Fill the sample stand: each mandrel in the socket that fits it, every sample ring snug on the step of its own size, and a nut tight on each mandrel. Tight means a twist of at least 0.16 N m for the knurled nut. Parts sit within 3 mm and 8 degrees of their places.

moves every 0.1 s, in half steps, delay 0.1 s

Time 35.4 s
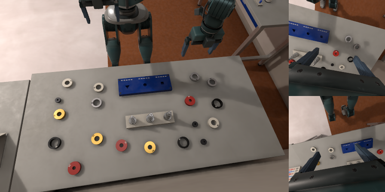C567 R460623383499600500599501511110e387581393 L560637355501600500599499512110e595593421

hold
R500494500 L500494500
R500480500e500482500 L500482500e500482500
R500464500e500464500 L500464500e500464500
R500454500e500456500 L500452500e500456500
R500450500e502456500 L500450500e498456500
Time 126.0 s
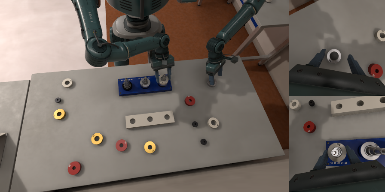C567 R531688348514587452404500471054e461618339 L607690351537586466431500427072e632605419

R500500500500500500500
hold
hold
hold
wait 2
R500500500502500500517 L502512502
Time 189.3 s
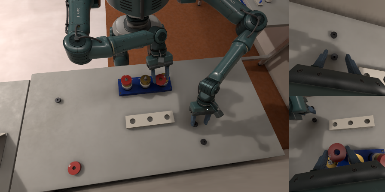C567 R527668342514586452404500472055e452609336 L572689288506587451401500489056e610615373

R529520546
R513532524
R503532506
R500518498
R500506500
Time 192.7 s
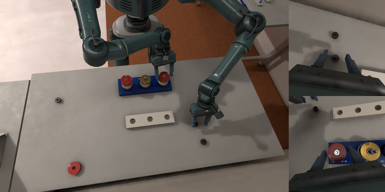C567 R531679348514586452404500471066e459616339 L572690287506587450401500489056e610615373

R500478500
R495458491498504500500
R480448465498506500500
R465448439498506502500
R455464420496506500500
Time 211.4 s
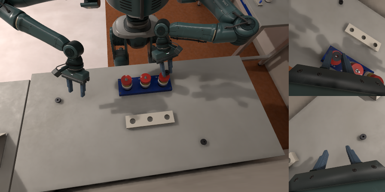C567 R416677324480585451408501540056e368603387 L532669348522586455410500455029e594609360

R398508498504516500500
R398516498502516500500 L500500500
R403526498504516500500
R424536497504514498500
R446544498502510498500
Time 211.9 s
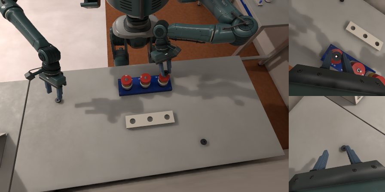C567 R390683323474587458415500553056e364605402 L532670348522587455411500455029e593609359

R470544500500506500500
R488536501
R498522500
hold
hold
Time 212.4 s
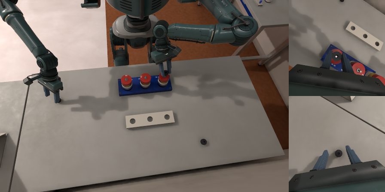C567 R386690323473587459417500555056e364605399 L532670348522587455411500455029e593609359

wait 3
L498502500
L498504500
L498506500
L498508502
L500510502
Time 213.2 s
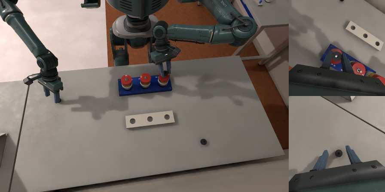C567 R386690323473587459417500555056e364605399 L531672348522587455411500455029e592610359

L500510500
L500510500
L500508500
L500508500
L500508500
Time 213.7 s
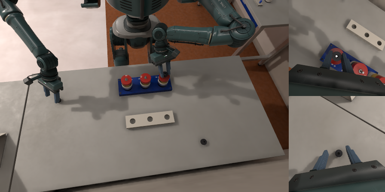C567 R386690323473587459417500555056e364605399 L531674349523586455411500455029e592612359

L500500500
hold
hold
hold
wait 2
L500500498500500500510
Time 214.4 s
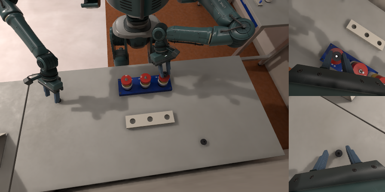C567 R386690323473587459417500555056e364605399 L531674349523586455411500455029e592612359

L500500498500500500508
hold
L500502502509500505500
L500502502523500511500
L500504502528500515500
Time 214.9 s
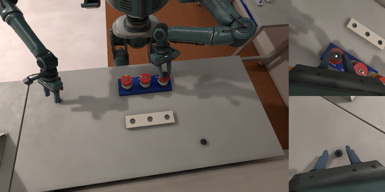C567 R386690323473587459417500555056e364605399 L531674349519591463411501455037e595611361

L500504502530500516500
L500502504530500516500
L498502502530500516500
L498502502530500516500
L500502502530500516500
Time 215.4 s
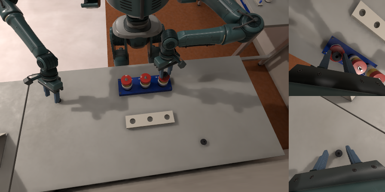C567 R386690323473587459417500555056e364605399 L531675349505599491411500455037e603612366

L500500502521482511500
L500500502507458505500
L500500500502446500500e504504502
L500500500500442500500
L500500500500458500500
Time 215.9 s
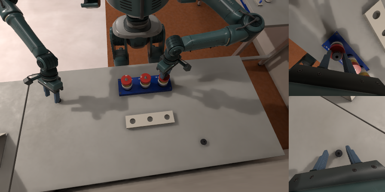C567 R386690323473587459417500555056e364605399 L531675350500600501429500430037e605613368

hold
hold
L500500500500500500486
hold
hold
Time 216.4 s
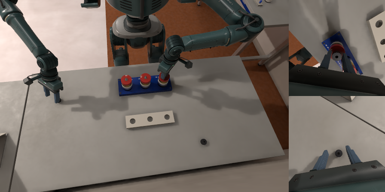C567 R386690323473587459417500555056e364605399 L531675350500600500439500421029e605614368

hold
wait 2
L500500500498546500500
L500500500498594500500e498482496
L500500500498610500500
L500502500498610500500
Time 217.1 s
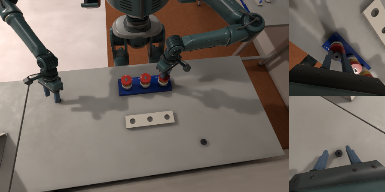C567 R386690323473587459417500555056e364605399 L531675350500600500411500455029e605611368

L500502500498610500500
L500502500498610500500
L500502500500610500500
L500502500500610500500e502488498
L502502500498610500500
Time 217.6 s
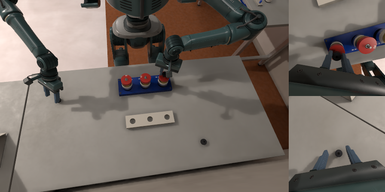C567 R386690323473587459417500555056e364605399 L531675350500600501416500555029e604609367

L502502500498610502500
L502502500498610500500e498486498
L500502500498610500500
L500502498498610500500
L502502498498610500500
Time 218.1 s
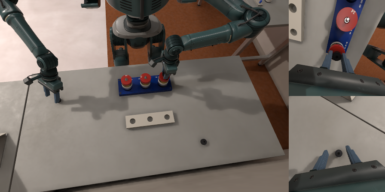C567 R386690323473587459417500555056e364605400 L531675350500600500495500600029e604606366

L502502498498610500500
L500502498498610500500e500486498
L500502498498610500500
L500502498498610502500
L500502498498610502500
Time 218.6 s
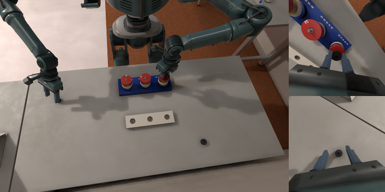C567 R386690323473587459417500555056e364605399 L531675350501600501589499546029e603603366

L500502498498610502500
L498502498498610502500e500488500
L498502498498610502500
L498502498498610502500
L498502498500602502500
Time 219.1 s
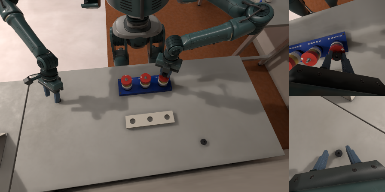C567 R386690323473587459417500555056e364605400 L531675350501600500584499446029e603601366

L498502498500564502500
hold
L498502498500504502500
hold
hold
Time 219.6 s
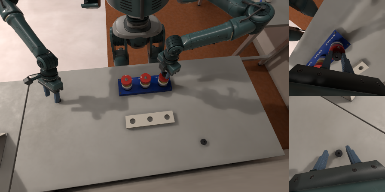C567 R386690323473587459417500555056e364605400 L531675350501600500557500418029e603600365

L500500500500500500500
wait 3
L500500500500500500510
L500500500500500500508
hold
hold
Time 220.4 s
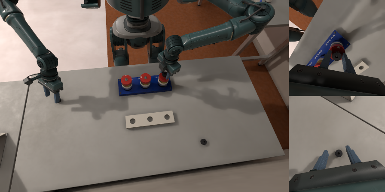C567 R386690323473587459417500555056e364605400 L531675350501600500557500418037e603600366

L500500500500496500500
L498500498500460502500
L498500498500418502500
L498502500500396500500
L500502502502390500500e498506500
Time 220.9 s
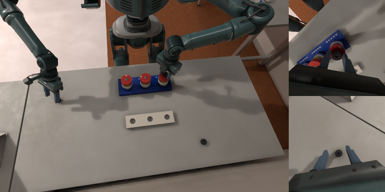C567 R386690323473587459417500555056e364605400 L531675350500600500585500447037e603602366

L500500500502390500500
L500500498502390500500
L500500500502390500500
L500500500500390500500
L500500500500390500500e498504500
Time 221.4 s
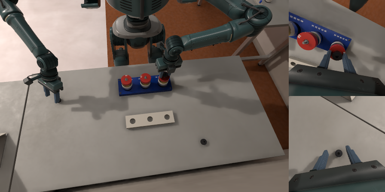C567 R386690323473587459417500555056e364605400 L531675350500600500593500538037e604604366

L500500500502390500500
L500500500502392500500
L500500500500392500500
L500500500500390500500
L500500500502390500500e498504500
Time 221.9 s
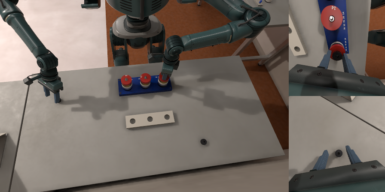C567 R386690323473587459417500555056e364605400 L531675350500600500504500600037e604607367

L500500500502390500500
L500500500502390500500
L500500500500390500500
L502500500500390500500
L500500500502390500500
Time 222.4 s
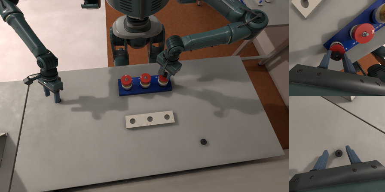C567 R386690323473587459417500555056e364606400 L531675350500600500416500554037e605610367

L500500500502390500500e502506502
L500500500500390498500
L500502500500390498500
L500502500502392500500
L500500498500394500500e504508502
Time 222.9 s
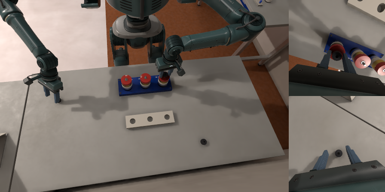C567 R386690323473587459417500555056e364605400 L531675350500600500411500455037e605613368

L500500500500428500500
L500498500500472500500
hold
L500500500500500500486
hold
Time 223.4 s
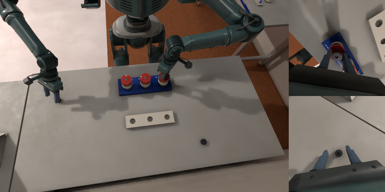C567 R386690323473587459417500555056e364605400 L531675350500600500438500422036e605613368

hold
hold
hold
L500500500500500500493
L500500500500500500504
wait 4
L500500500500546500500
L500500500500592500500
L500500500500608500500
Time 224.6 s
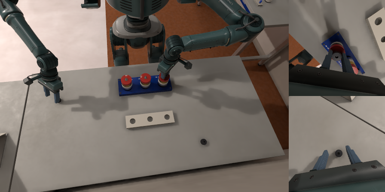C567 R386690323473587459417500555056e364605400 L531675350500600500421500439029e605613368

L500500500498610500500e497482496
L500500500498610500500
L500500500500610500500
L500500500500610500500
L500500500498610500500
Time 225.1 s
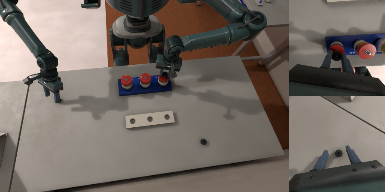C567 R386690323473587459417500555056e364605400 L531675350500600500407500537029e604609367

L500500500498610500500
L502500500498610500500e498484498
L502500500498610500500
L502502500498612500500
L500502498498612500500
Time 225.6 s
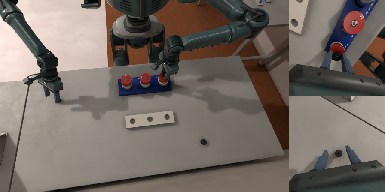C567 R386690323473587459417500555056e364605400 L531675350500600500485500599029e604607367

L500502498498610500500
L500502498498610500500
L500502498498610500500e500488498
L500502498498610502500
L500502498498610502500
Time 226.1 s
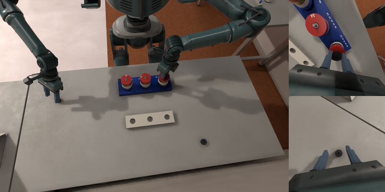C567 R386690323473587459417500555056e364605400 L531675350500600501578499562029e603604366

L500500498498610502500e498488498
L500502498498610502500
L498502498498610502500
L498502498498610502500
L498500498498610502500
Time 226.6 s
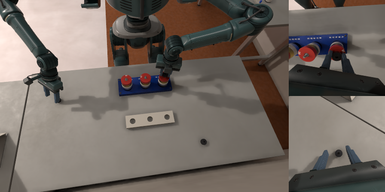C567 R386690323473587459417500555056e364605400 L531675350501600500593500464029e603602366

L498502498498602502500e500488500
L498500498500564500500
L498500498500522500500
hold
L498502500
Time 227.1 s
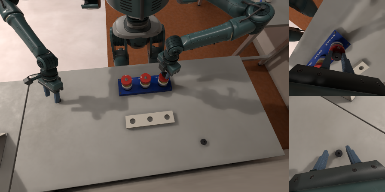C567 R386690323473587459417500555056e364606400 L531675350501600500557500418029e603600365

L498500500498500502510
L498500500500500502507
L498500500500500500500
L500502500
L500502500500492500500
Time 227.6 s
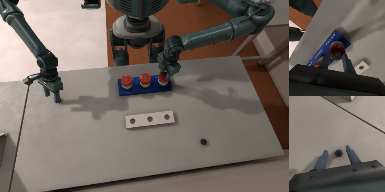C567 R386690323473587459417500555056e364606400 L531675350500600500556500417036e603600365

L500500500500452500500
L500500500500412500500
L500500500502394500500
L500500500502390500500
L500500500500390500500e502504500
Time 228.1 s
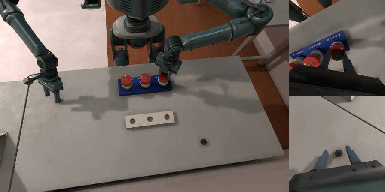C567 R386690323473587459417500555056e364606400 L531676350500600500595500469036e603603366

L500500500500392500500
L500500500502390500500
L502500498502390500500
L502500500500390500500e502506502
L500500500500390500500
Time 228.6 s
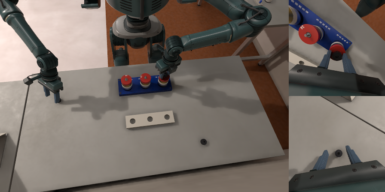C567 R386690323473587459417500555056e364605400 L531676350500600500575500567036e604605366

L498500500502390500500
L500500500502390500500
L500500500500390500500e504506502
L500500500500392500500
L500500500502392500500
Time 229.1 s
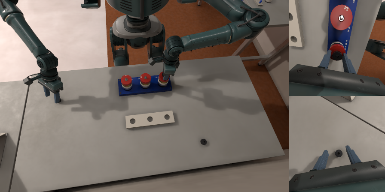C567 R386690323473587459417500555056e364605400 L531675350500600500480500598036e604607367

L500500500502390500500
L500500500500390498500e502506500
L500500500500390498500
L500500500500390500500
L500500500500390500500
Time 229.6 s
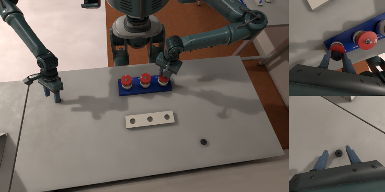C567 R386690323473587459417500555056e364605400 L531675350500600500405500532036e604611367

L502500500502390500500e502506502
L500500500502390500500
L500500498500390500500
L500500500500398500500
L500500500500436500500
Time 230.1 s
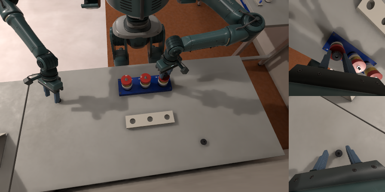C567 R386690323473587459417500555056e364605400 L531675350500600500418500443036e605613368

L500500500
hold
L500502500500500500487
hold
L500500500
